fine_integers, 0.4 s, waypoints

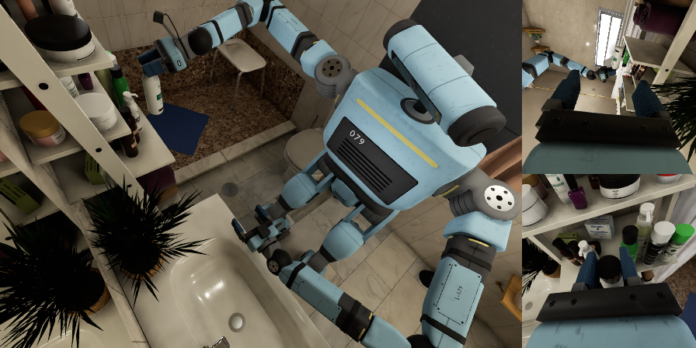R 566 -580 410, 93 -14 -34, -14 -99 0, 33. L 494 -107 152, -3 -100 0, 100 -3 0, 84. Camera 794 94 897, -48 -34 -81, -77 61 21
56599,-58047,41013,24958,-1788,17564,3322,49357,-10669,15217,12336,11968,-12373,8361

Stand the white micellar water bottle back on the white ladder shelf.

60900,-57962,40991,24949,-1787,17572,2374,49351,-10658,15221,12346,11946,-12378,8361
